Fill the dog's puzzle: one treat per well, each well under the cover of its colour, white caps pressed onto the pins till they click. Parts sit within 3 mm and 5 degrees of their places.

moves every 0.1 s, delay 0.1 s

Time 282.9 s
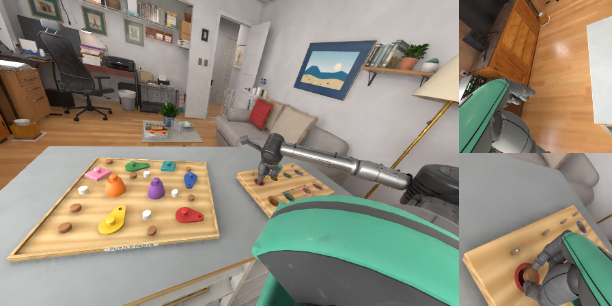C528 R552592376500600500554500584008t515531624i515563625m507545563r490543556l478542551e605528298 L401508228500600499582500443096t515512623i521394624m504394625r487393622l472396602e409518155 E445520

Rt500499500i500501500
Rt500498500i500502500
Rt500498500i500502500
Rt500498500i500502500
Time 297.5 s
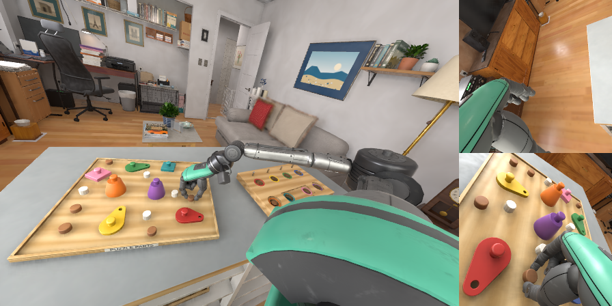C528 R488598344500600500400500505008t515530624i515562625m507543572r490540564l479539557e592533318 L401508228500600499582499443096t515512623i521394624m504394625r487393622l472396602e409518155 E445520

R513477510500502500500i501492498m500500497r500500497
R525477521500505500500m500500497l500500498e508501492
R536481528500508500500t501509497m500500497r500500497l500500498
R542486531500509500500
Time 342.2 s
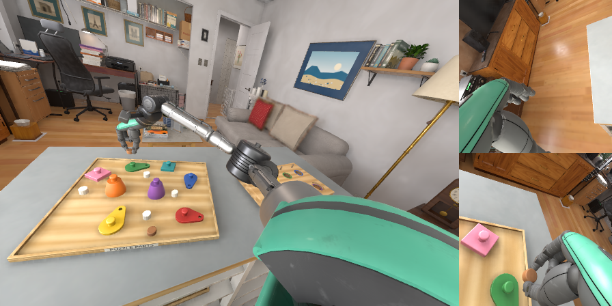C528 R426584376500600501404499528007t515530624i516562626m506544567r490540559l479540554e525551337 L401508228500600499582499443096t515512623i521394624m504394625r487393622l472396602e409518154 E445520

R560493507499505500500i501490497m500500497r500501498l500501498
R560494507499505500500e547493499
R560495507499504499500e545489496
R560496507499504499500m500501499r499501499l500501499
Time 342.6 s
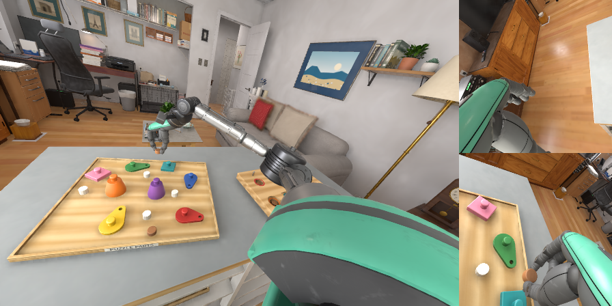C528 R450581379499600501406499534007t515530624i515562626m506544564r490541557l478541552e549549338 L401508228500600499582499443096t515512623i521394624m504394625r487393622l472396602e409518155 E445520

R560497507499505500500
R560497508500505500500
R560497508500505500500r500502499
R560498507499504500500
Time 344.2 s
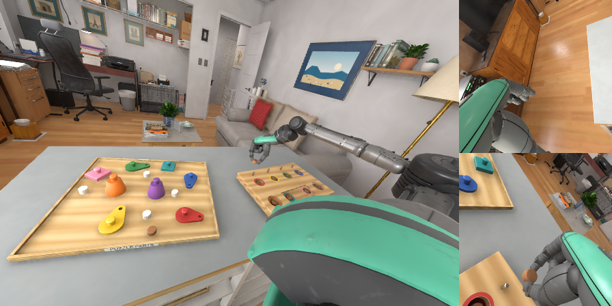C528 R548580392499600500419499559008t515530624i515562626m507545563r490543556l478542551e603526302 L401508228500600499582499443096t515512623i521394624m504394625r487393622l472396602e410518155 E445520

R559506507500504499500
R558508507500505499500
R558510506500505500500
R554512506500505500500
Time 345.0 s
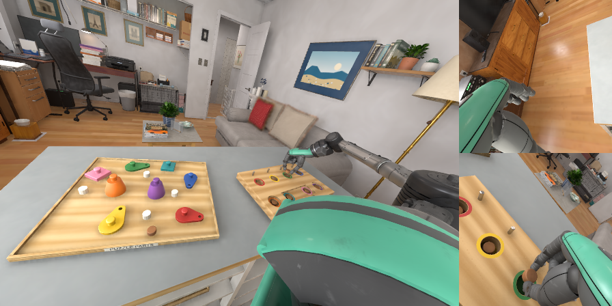C528 R589588398499600500426499567008t515530624i515562626m507545563r490543556l478542551e605532299 L401508228500600499582500443096t515512623i521394624m504394625r487393622l472396602e409518155 E445520

hold
hold
R500501499
hold
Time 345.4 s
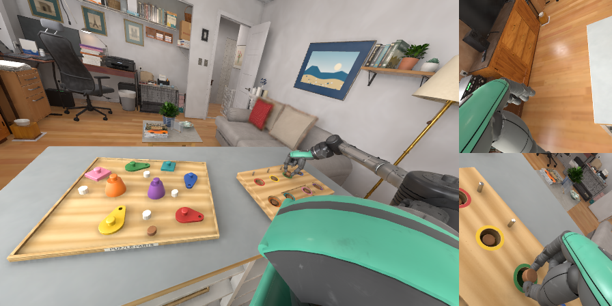C528 R591590398500600500426500568008t515530624i515562626m507545563r490543556l478542551e605533300 L401508228500600499582500443096t515512623i521394624m504394625r487393622l472396602e410518155 E445520

R501502500
R501504501
R500505501
R500504500
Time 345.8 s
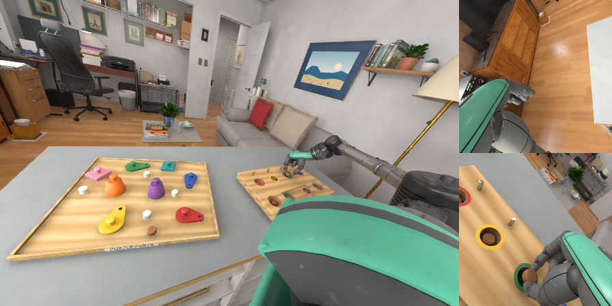C528 R591591399500600500426500568008t515530624i515562626m507545563r490543556l478542551e605534301 L401508228500600499582500443096t515512623i521394624m504394625r487393622l472396602e409518155 E445520

R501503499
hold
hold
R500500500
hold
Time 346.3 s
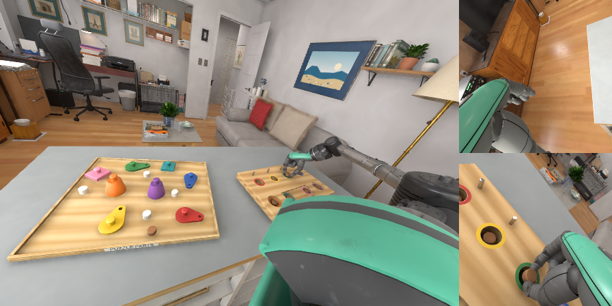C528 R591592399500600500426500568008t515530624i515562626m507545563r490543556l478542551e605534301 L401508228500600499582500443096t515512623i521394624m504394625r487393622l472396602e409518155 E445520

hold
Rt500507498i501493498
Rt500502499i500497499
Rt500499500i500501500
Rt500499500i500501500
Rt500499500i500502500
Rt500498500i500502500
Rt500496500i499505500m500500502r500499501l500499501
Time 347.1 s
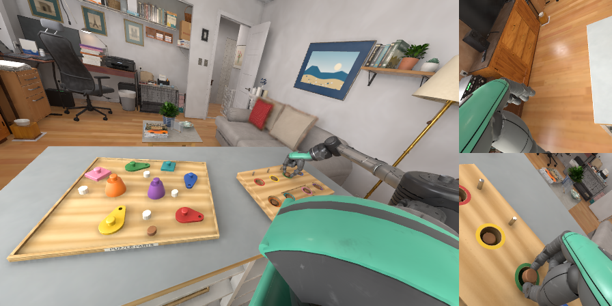C528 R591592399500600500426500568011t515529625i515564626m507545563r490543556l478542551e605534301 L401508228500600499582500443096t515512623i521394624m504394625r487393622l472396602e409518155 E445520

Rt500497500i500504500r500499502
Rt500499500m500499507r500499505l501498505
Rm500499504r500499504l501499503
R501499499i500499500m500499507r500499507l500499503
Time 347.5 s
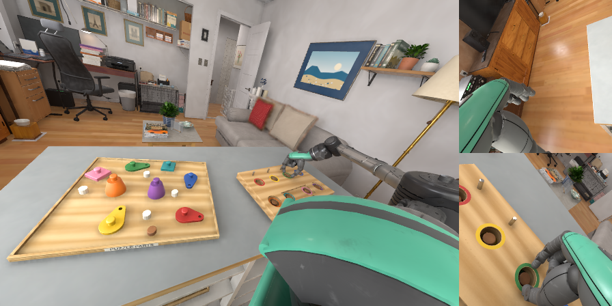C528 R591592399500600500426500568016t515525625i515568626m507545565r490542557l478541552e605534301 L401508228500600499582500443096t515512623i521394624m504394625r487393622l472396602e409518155 E445520

R501491499m500500505l501498503
R499484497m500500505r500499505
R485484488499497500500r500500502l501499502
R471488478500493500500l500500501
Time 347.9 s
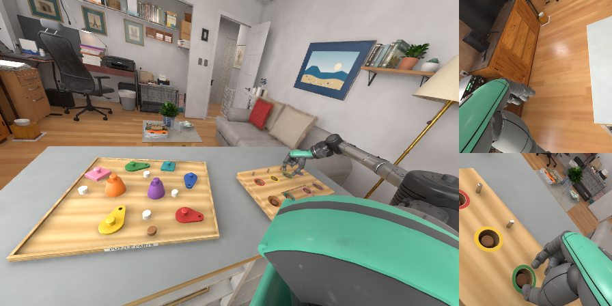C528 R590589399500600500427500568015t515526624i515568626m507543572r490540564l479538557e605533300 L401508228500600499582500443096t515512623i521394624m504394625r487393622l472396602e409518155 E445520

R461492471500489500500
R458494468500485500500l500501501
R456497467500483501500
R455498467499482501500l500501501
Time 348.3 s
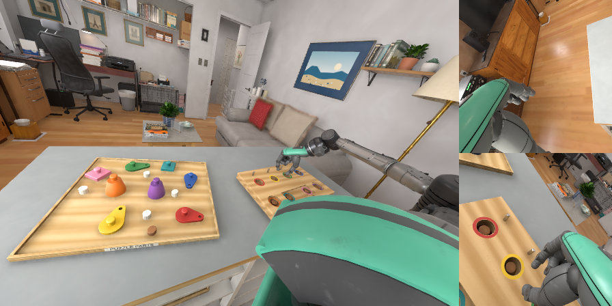C528 R578585390500600500419500559015t515526625i515568626m507543574r490540566l479538558e608530293 L401508228500600499582499443096t515512623i521394624m504394625r487393622l472396602e409518155 E445520

R455499467499482501500
R455499467500482500500
R455499467500482500500
R455499467499481501500
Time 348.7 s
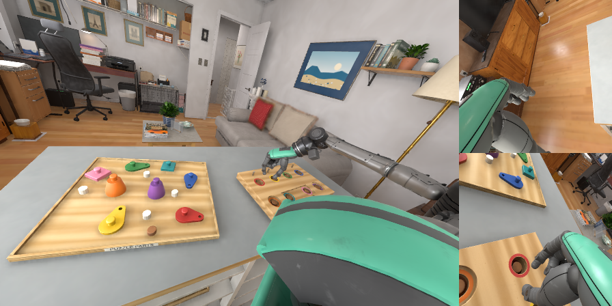C528 R556584374500600500406500534015t515526625i515568626m507543574r490540566l479539559e609530289 L401508228500600499582499443096t515512623i521394624m504394625r487393622l472396602e409518155 E445520

R455500467499481501500
R456501467500482501500
R456501467500482501500
R455501467500482501500
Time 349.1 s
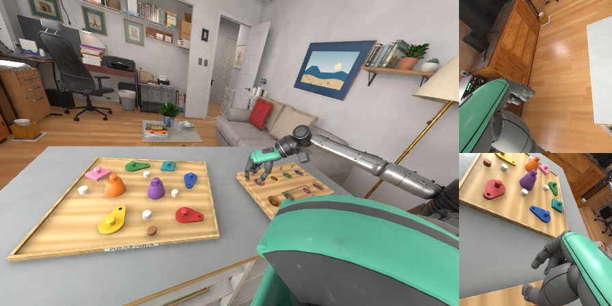C528 R538583360500600500400500508015t515526624i515568626m507543574r490540566l479539559e609530290 L401508228500600499582500443096t515512623i521394624m504394625r487393622l472396602e409518155 E445520

R455501467499482500500
R456501467499482500500
R456502467500482500500
R456502467500482501500
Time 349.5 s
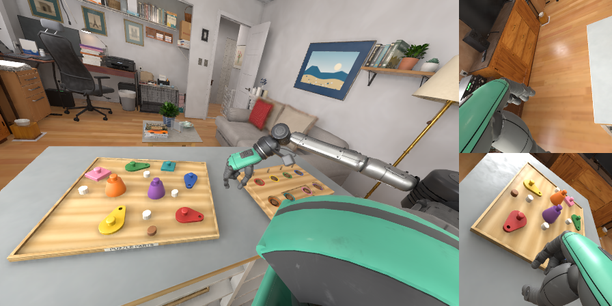C528 R519584347500600500402500481015t515526625i515568626m507543574r490540566l479539559e606530298 L401508228500600499582500443096t515512623i521394624m504394625r487393622l472396602e409518155 E445520

R456502467500483501500
R456502467500483501500
R455503467500482500500
R455504467500482500500
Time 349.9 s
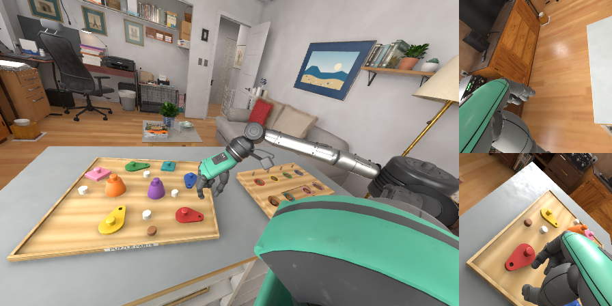C528 R500584333500600500410500457015t515526624i515568626m507543574r490540566l479539559e598532311 L401508228500600499582500443096t515512623i521394624m504394625r487393622l472396602e409518155 E445520

R456505468500482501500
R457506468500483501500
R461507470500486501500
R467509474500489501500
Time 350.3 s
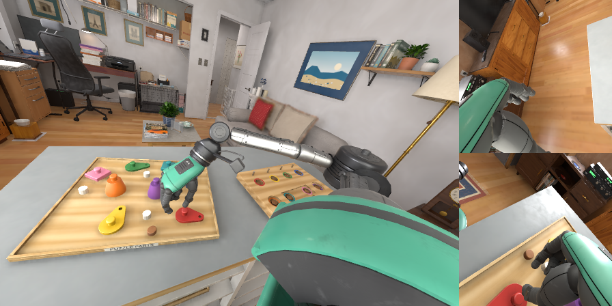C528 R483586321500600500422500437015t515526625i515568626m507543574r490540566l479539559e582537327 L401508228500600499582500443096t515512623i521394624m504394625r487393622l472396602e410518155 E445520

R477510483500493501500
R487510490
R495506495
R500503498500500500500
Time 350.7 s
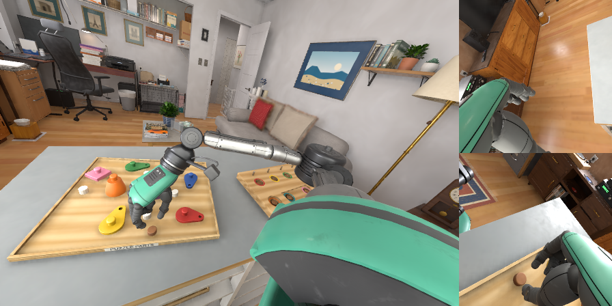C528 R471590312500600500432500427015t515526625i515568626m507543574r490540566l479539559e570542333 L402508228500600499582500443096t515512623i521394624m504394625r487393622l472396602e410518155 E445520

hold
hold
R502510500
R503519500
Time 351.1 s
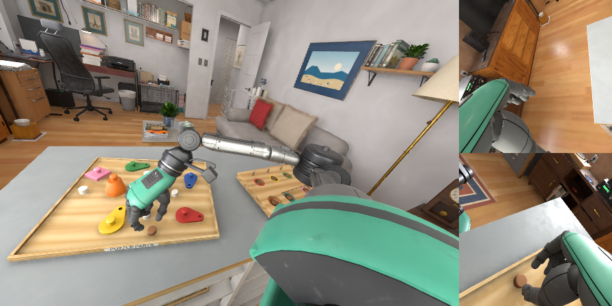C528 R470591311500600500432500427015t515526625i515568626m507543574r490540566l479539559e569543334 L402508228500600499582500443096t515512623i521394624m504394625r487393622l472396602e410518155 E445520

R503520500
R502515500
R501508500
R501503500
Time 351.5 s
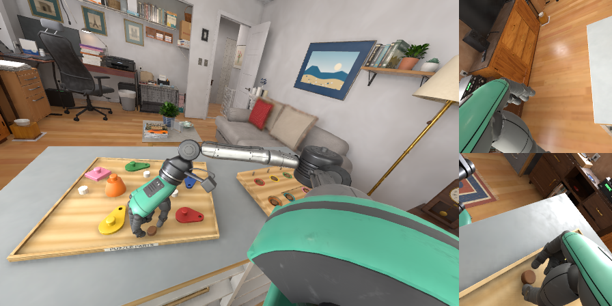C528 R470597311500600500432500427015t515526625i515568626m507543574r490540566l479539559e570544333 L402508228500600499582499443096t515512623i521394624m504394625r487393622l472396602e410518155 E445520

hold
hold
Rt500505500i500493500
hold
Rt500505500i500493500
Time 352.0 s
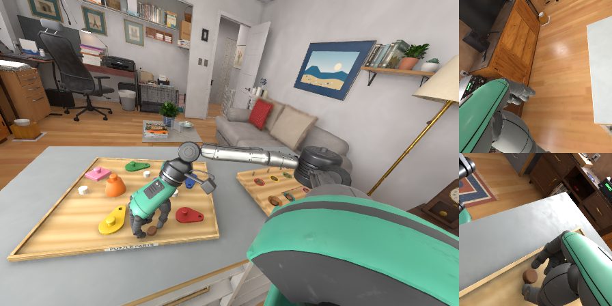C528 R470598311500600500432500427014t515527625i515567626m507543574r490540566l479539559e570544333 L402508228500600499582500443096t515512623i521394624m504394625r487393622l472396602e410518155 E445520

Rt500501500
Rt500505499i501493498m500500499
Rt501509497i502489496m500500497r500500497l500500497
R501496499l501500497
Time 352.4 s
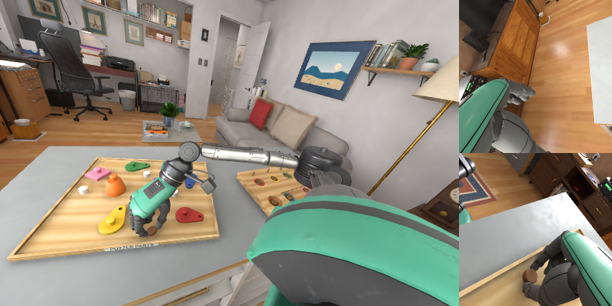C528 R470598311500600500432500427009t515529625i515563627m507543574r490540566l479539559e570544333 L401508228500600499582500443096t515512623i521394624m504394625r487393622l472396602e410518155 E445520

R501487499t501511497i502490497m500500497r500500497
R509480504500502501500t501510498m500500497r500500497l501501498
R523481515500506501500m500500497l501501498
R536485524500511500500
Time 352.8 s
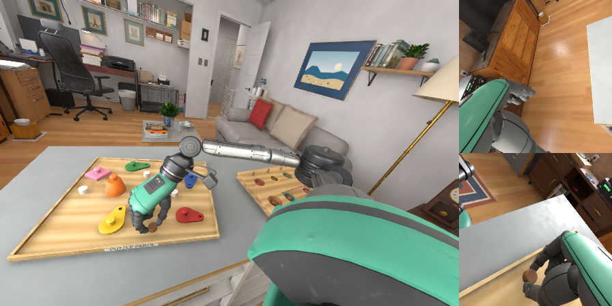C528 R471594312500600500431500427008t515530624i516561626m507544570r490540562l479539556e572542333 L402508228500600499582499443096t515512623i521394624m504394625r487393622l472396602e410518155 E445520

R544490528500516500500m500500497r500500497l500500498
R546493530500519500500e539486470
R547495530500521500500
R546496531500522500500m500500497r500501498l500501498
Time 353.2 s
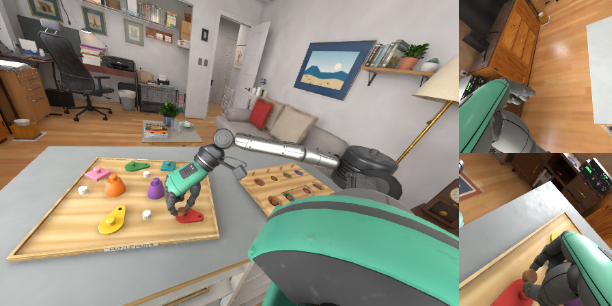C528 R487589323499600500417499444008t515530625i516561626m507544567r490540559l479540553e589534320 L401508228500600499582499443096t515512623i521394624m504394625r487393622l472396602e409518155 E445520

R547498531499522499500
R546498531500522499500
R546498531500522499500m500501498r499501499l500501499
R547498530500522500500
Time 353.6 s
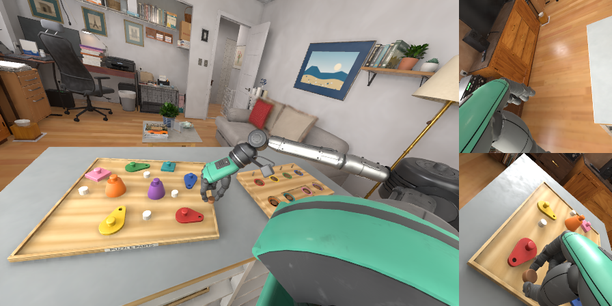C528 R504588335499600500405499469008t515530625i516561626m507544564r490541557l479541552e603530303 L401508228500600499582499443096t515512623i521394624m504394625r487393622l472396602e409518155 E445520

R547498530500522500500
R547499531500522500500t502510497r500501499
R546499531500522500500
R546499531500522499500
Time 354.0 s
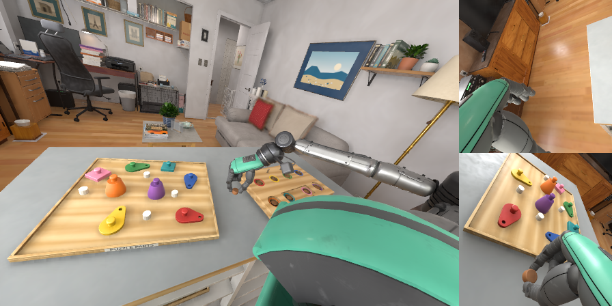C528 R525587350499600500400499505008t515530625i516561626m507545563r490542557l478542551e608527290 L401508228500600499582500443096t515512623i521394624m504394625r487393622l472396602e409518155 E445520

R546500530500522499500
R546500530500522500500
R546500531500522500500
R546500531500522499500
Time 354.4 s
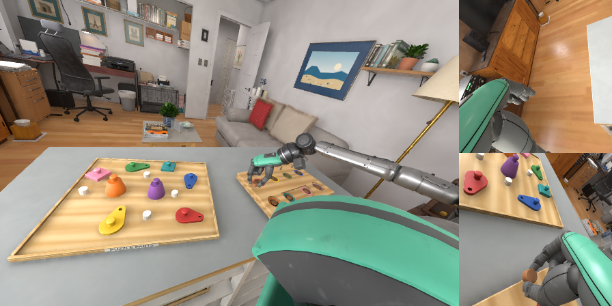C528 R544586364499600500407499537008t516530624i516561626m507545563r490543556l478542551e610525284 L401508228500600499582500443096t515512623i521394624m504394625r487393622l472396602e409518155 E445520

R546501531501522499500
R546501530501522500500
R546501530500522500500
R546501531500522499500
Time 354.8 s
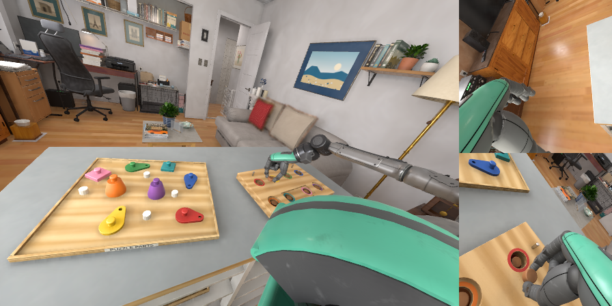C528 R563587377499600500423499564008t516530624i516561626m507545563r490543556l478542551e610524283 L401508228500600499582500443096t515512623i521394624m504394625r487393622l472396602e409518155 E445520

R545501531501522499500
R545502531501522500500
R545502531500522500500
R545503531500522500500
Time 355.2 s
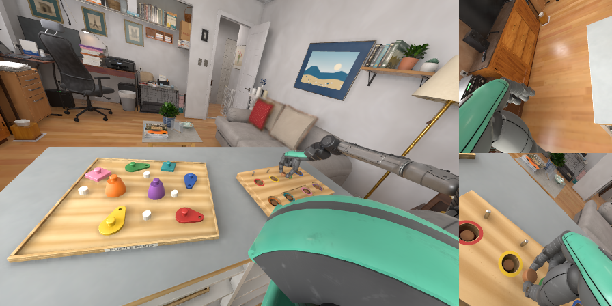C528 R582587390499600500448500585008t516530624i516561626m507545563r490543556l478542551e608523288 L401508228500600499582500443096t515512623i521394624m504394625r487393622l472396602e409518155 E445520

R545504531501522499500
R543505529501520499500
R539506526500516499500
R531506521500511500500
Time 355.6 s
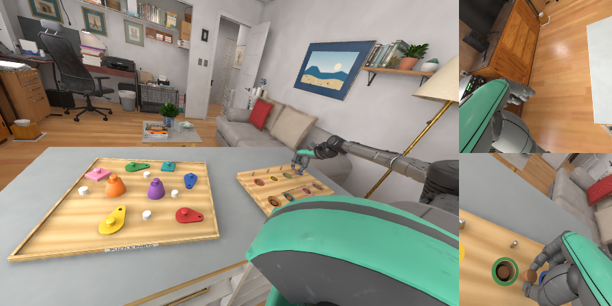C528 R601588403499600500476500597008t516530624i516561626m507545563r490543556l478542551e605524297 L401508228500600499582500443096t515512623i521394624m504394625r487393622l472396602e409518155 E445520

R520507515501506500500
R511506508501503499500
hold
hold
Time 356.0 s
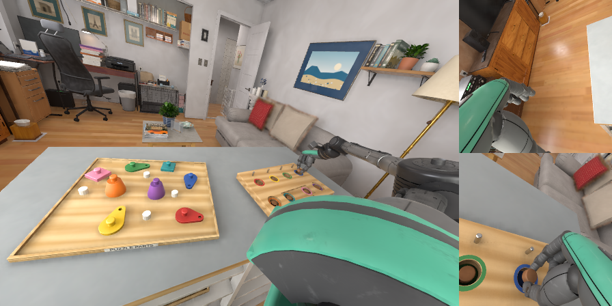C528 R610590410499600500487500599008t516530624i516561626m507545563r490543556l478542551e602528303 L401508228500600499582500443096t515512623i521394624m504394625r487393622l472396602e409518154 E445520

R500501500
hold
hold
hold
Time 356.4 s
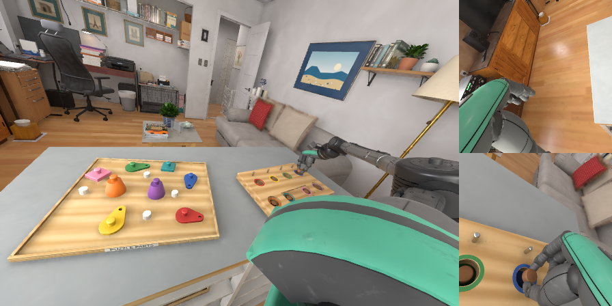C528 R610591410500600500487500599008t516530624i516561626m507545563r490543556l478542551e602528304 L401508228500600499582500443096t515512623i521394624m504394625r487393622l472396602e409518155 E445520

hold
R501501499
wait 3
R501502500
R501504500
R501505500
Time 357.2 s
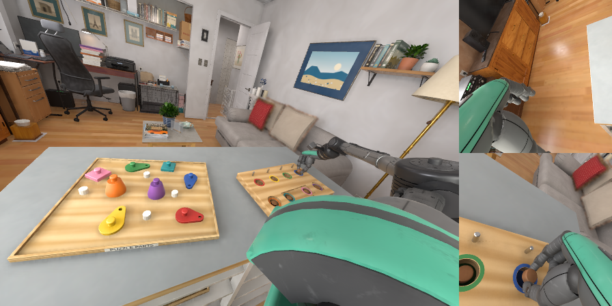C528 R610591410500600500487500599008t516530624i516561626m507545563r490543556l478542551e602528304 L401508228500600499582500443096t515512623i521394624m504394625r487393622l472396602e409518155 E445520

hold
hold
hold
R501501499t501505499i500495499
Rt500501500i500499500
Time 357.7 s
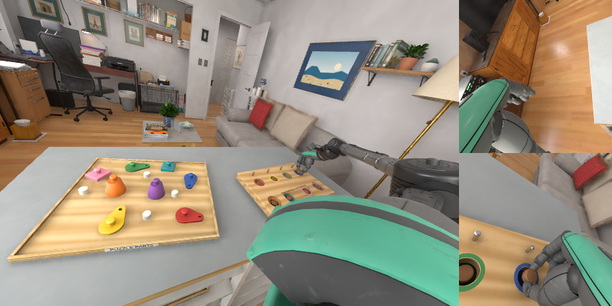C528 R610592410500600500487500599008t516530624i516561626m507545563r490543556l478542551e602528304 L401508228500600499582500443096t515512623i521394624m504394625r487393622l472396602e409518155 E445520

Rt500499500i500501500
Rt500498500i500501500
Rt500498500i500502500
Rt500498500
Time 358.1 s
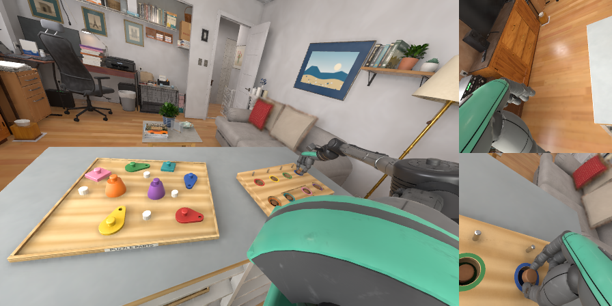C528 R610593410500600500487500599011t516528624i516563626m507545563r490543556l478542551e602528304 L401508228500600499582500443096t515512623i521394624m504394625r487393622l472396602e409518155 E445520

hold
Rt500500499i500502500m500500502r500498503l500499501
Rt500501500i500502499m500498507r500498506l501498505
Rm500498508r500498506l500499504
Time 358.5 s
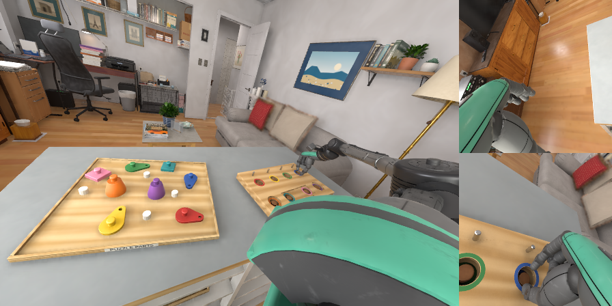C528 R610592410500600500487500599013t515526624i516565626m507545563r490542557l478542551e602528304 L401508228500600499582500443096t515512623i521394624m504394625r487393622l472396602e409518155 E445520

R500495499m499499507r500500503l500499503
R500487499i499500500m499501504r500500502l501498503
R492481498500499500500m500501503r500500502l501498503
R476480495500496500500m500500502
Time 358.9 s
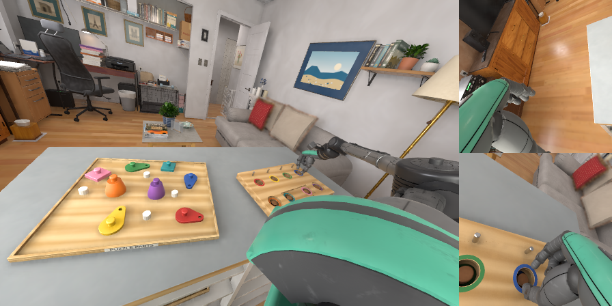C528 R610590410500600500487500599012t516527624i516567625m506543571r490540562l478539556e602527304 L401508228500600499582500443096t515512623i521394624m504394625r487393622l472396602e409518155 E445520

R460483492500492500500m500500502r500500502
R452488490500489500500r500500502l500501501
R449492490500487500500e496488499
R448494490500486501500l500501501e495491503
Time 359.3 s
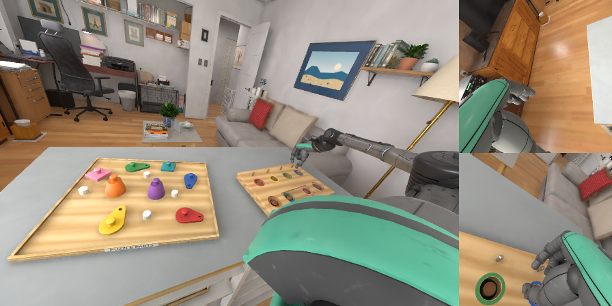C528 R598583408500600500480500598012t516527624i515567625m506543574r490540565l479538558e603522300 L401508228500600499582500443096t515512623i521394624m504394625r487393622l472396602e409518155 E445520

R447497490499485501500
R448496490500485501500
R448497489500485500500
R448497489500485500500
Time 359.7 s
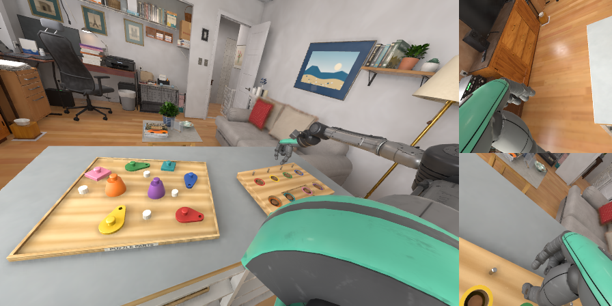C528 R573580403500600500458500591012t516527624i515567625m506543574r490540566l479539559e603518299 L402507228500600499582500443096t515512623i521394624m504394625r487393622l472396602e410518155 E445520

R447499490500485501500
R447499490500485501500
R447499490500486500500
R447500490500486500500
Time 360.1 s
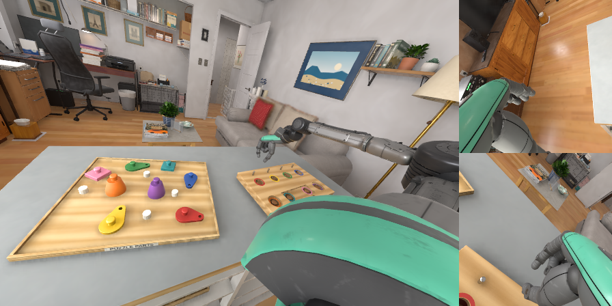C528 R551579399500600500439500579012t516527624i515567625m506543574r490540566l479539559e601519302 L402507228500600499582500443096t515512623i521394624m504394625r487393622l472396602e410518155 E445520

R448500489500485501500
R448500489500485501500
R448500490500485501500
R448501490500486500500
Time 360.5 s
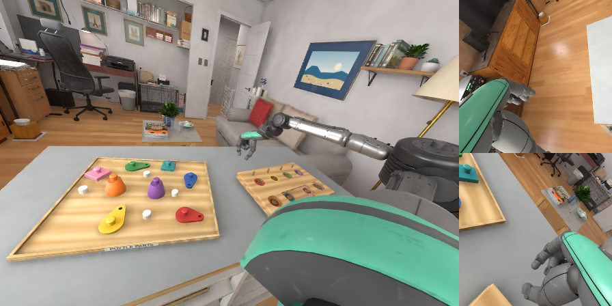C528 R531579395500600500425500567012t516527624i515567625m506543574r490540566l479539559e597522310 L402507228500600499582500443096t515512623i521394624m504394625r487393622l472396602e410518155 E445520

R448501490500486500500
R447501489500485500500
R448502489500485501500
R448503489500485501500
